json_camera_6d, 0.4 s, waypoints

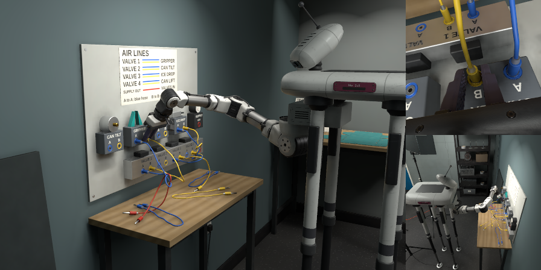R -245 14 1770, -49 75 45, -51 18 -84, 23. Base. Camera 1491, 0 -98 -19
{"arm": {"position": [-0.245, 0.014, 1.770], "rotation": [0.707, 0.642, -0.298, -0.513, 0.175, -0.840], "gripper": 0.023}, "base": [0.000, 0.000, 0.000]}

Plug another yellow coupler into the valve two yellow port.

{"arm": {"position": [-0.190, -0.023, 1.737], "rotation": [0.699, 0.642, -0.317, -0.535, 0.174, -0.827], "gripper": 0.027}, "base": [0.000, 0.000, 0.000]}
